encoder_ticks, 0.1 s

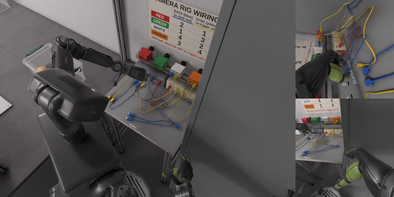R joints 54 81 -91 137 -144 21 -100, 312 -144 135, -14 61 -78, 98 22 -1, 96, tips 15 -12 123, 21 106 124, 4 106 125, -13 107 122, -28 104 102. L joints 89 77 -128 97 115 0 -81, 494 420 70, 54 29 -79, -50 86 -2, 13, tips 15 -27 124, 15 -67 126, 7 -43 74, -10 -41 65, -21 -40 59. Torso joints 473. Base. Camera 61 -356 1085, 30 50 -81, 85 -53 -1
2658,2971,1015,3609,414,2282,905,96,15,-12,123,21,106,124,4,106,125,-13,107,122,-28,104,102,3061,2924,596,3147,3355,2048,1123,13,15,-27,124,15,-67,126,7,-43,74,-10,-41,65,-21,-40,59,473,0,0,2048

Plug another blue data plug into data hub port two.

2685,2971,988,3610,408,2281,914,96,15,-12,123,21,106,124,4,106,125,-13,107,122,-28,104,102,3193,2915,434,3175,3591,2096,923,13,15,-27,124,15,-66,125,6,-44,74,-10,-40,66,-21,-40,59,472,0,0,2048
